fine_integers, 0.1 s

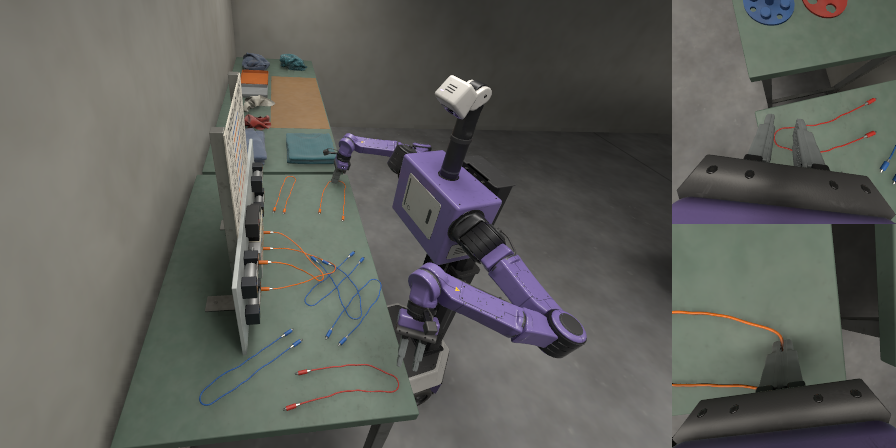R 209 -593 15, 24 -5 -97, -20 -98 0, 3. L 395 448 164, 30 44 -85, 82 -57 0, 28. Base. Camera 771 780 954, -31 -71 -64, -94 33 8
20928,-59281,1508,30795,-3133,3840,268,39477,44784,16375,-24756,-12961,-7104,2796,0,0,0

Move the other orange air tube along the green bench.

20941,-59293,1503,30792,-3131,3847,2768,39481,44772,16374,-24756,-12960,-7101,2796,2,0,3
